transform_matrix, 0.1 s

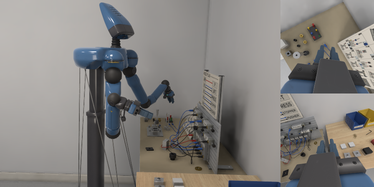R 377 -469 398, 92 13 -37, 14 -99 0, 19. L 382 749 245, 26 49 -84, 88 -47 -1, 24. Base. Camera 625 -1978 785, -20 97 -17, 98 21 3
right matrix: 0.371 0.138 0.918 0.377 0.049 -0.990 0.129 -0.469 0.927 -0.003 -0.374 0.398; gripper: 0.019
left matrix: 0.399 0.880 0.257 0.382 0.734 -0.474 0.486 0.749 0.549 -0.005 -0.835 0.245; gripper: 0.024
base: 0.000 0.000 0.000

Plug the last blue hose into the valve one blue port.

right matrix: 0.371 0.138 0.918 0.377 0.050 -0.990 0.129 -0.468 0.927 -0.002 -0.374 0.398
left matrix: 0.386 0.888 0.248 0.382 0.741 -0.459 0.490 0.750 0.549 -0.005 -0.836 0.241
